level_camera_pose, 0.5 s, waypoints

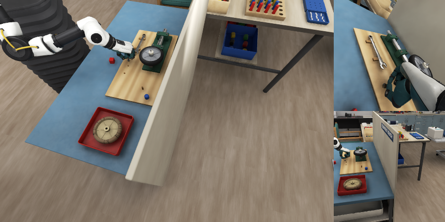R -225 616 642, 0 100 0, 92 0 39, 0, tips 18 41 107, 19 52 108, 6 43 74, -10 40 66, -22 39 60. Base. Camera 647, -2 89 45, 100 2 0
R444654410500600500592500539000t500500500i500500500m500500500r500500500l500500500 B500500500

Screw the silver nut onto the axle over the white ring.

R443657410500600500588500547010t500488499i498513499l501500499
